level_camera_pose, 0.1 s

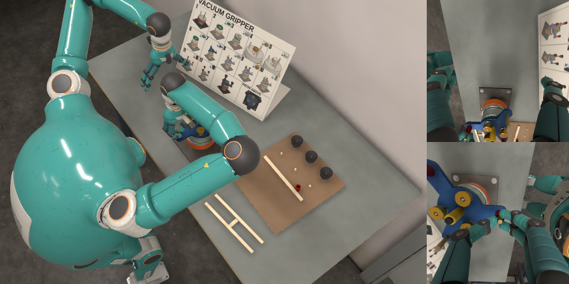R -114 1128 712, -1 100 1, -74 0 -67, 1, tips 0 -9 144, 12 10 146, -12 9 145. L -168 1121 931, -1 100 -1, 82 1 57, 126, tips 0 84 140, 12 -83 141, -12 -83 141. Base. Camera 1284, 0 86 51, 100 0 0
R472782428499600501426500433001t500500500i500500500m500500500 L458780483499600499582501557126t500500500i500500500m500500500 B500500500

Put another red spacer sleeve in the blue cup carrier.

R472784428499600500426500433000t500502500i500498500m500499500 L458780483499600500582501557126t500501500i500501500
